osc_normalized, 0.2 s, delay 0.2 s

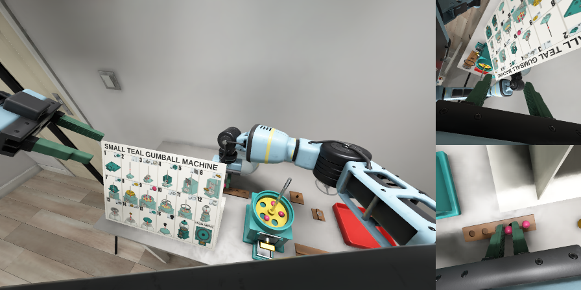R 451 -62 49, -28 9 -96, 30 95 0, 15. L 359 238 372, 11 -66 -74, 99 17 0, 59. Base. Camera 116 -7 574, 74 -6 -67, -8 -100 0

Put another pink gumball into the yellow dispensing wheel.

[-0.065, -0.090, 0.131, 0.069, 0.090, 0.112, 0.84, 0.000, 0.000, 0.000, 0.000, 0.000, 0.000, -0.08, 0.000, 0.000, 0.000]
